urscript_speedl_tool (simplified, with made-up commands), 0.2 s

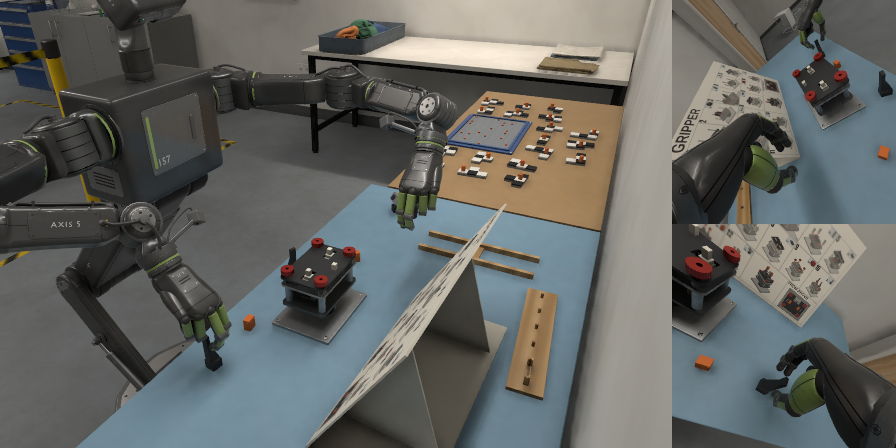R -234 599 665, 0 100 0, 82 0 -57, 29, tips 14 25 124, 24 69 125, 7 69 126, -10 40 66, -22 39 60. L 146 511 914, 0 100 0, 40 0 92, 29, tips 15 -25 124, 23 -69 125, 7 -70 126, -10 -40 66, -22 -39 60. Base. Camera 673, -1 50 87, 100 2 0

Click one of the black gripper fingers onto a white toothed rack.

right: speedl(in_tool([0.000, 0.003, 0.101, 0.01, 0.00, 0.04]), a=5)
right: rq_move(176)
right: set_thumb([0.000, 0.000, 0.000])
right: set_index([0.000, 0.000, 0.000])
right: set_middle([0.000, 0.000, 0.000])
right: set_ring([0.000, 0.000, 0.000])
right: set_little([0.000, 0.000, 0.000])
left: speedl(in_tool([0.000, 0.000, 0.000, 0.00, 0.00, 0.00]), a=5)
left: rq_move(178)
left: set_thumb([0.000, 0.000, 0.000])
left: set_index([0.000, 0.000, 0.000])
left: set_middle([0.000, 0.000, 0.000])
left: set_ring([0.000, 0.000, 0.000])
left: set_little([0.000, 0.000, 0.000])
set_base([0.000, 0.000, 0.00])
